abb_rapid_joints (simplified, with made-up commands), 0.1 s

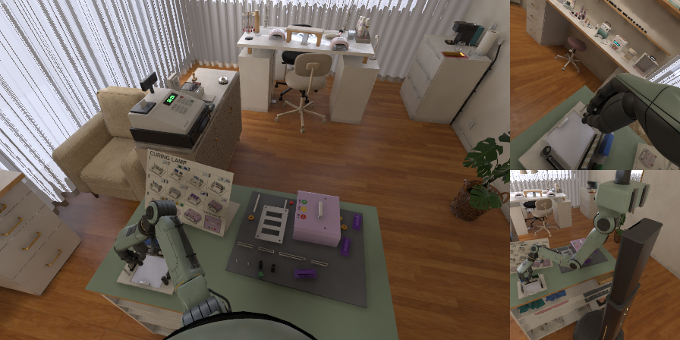R joints -21 22 77 37 -81 -62, 556 332 152, -5 7 -100, 11 99 7, 3, tips 20 44 149, 31 67 151, 8 66 150, -14 52 67. Torso joints 838. Base. Camera 110 -13 990, 69 -11 -72, -16 -99 0
MoveAbsJ [-21.3,21.8,76.6,37.3,-81.4,-61.6], v10, fine, tool0;
g_MoveTo 3.4;
Set_thumb [19.9,44.0,148.7];
Set_index [31.2,67.4,150.9];
Set_middle [7.9,65.5,149.5];
Set_ring [-13.5,51.7,66.9];
Set_torso [838.2];
Set_base [0.0,0.0,0.0];

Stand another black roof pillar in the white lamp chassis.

MoveAbsJ [-25.2,24.8,70.8,37.6,-76.5,-60.1], v300, fine, tool0;
g_MoveTo 0.0;
Set_thumb [24.0,62.4,142.6];
Set_index [28.1,54.2,145.6];
Set_middle [7.7,59.8,147.1];
Set_ring [-13.5,51.8,66.8];
Set_base [0.1,0.0,0.0];
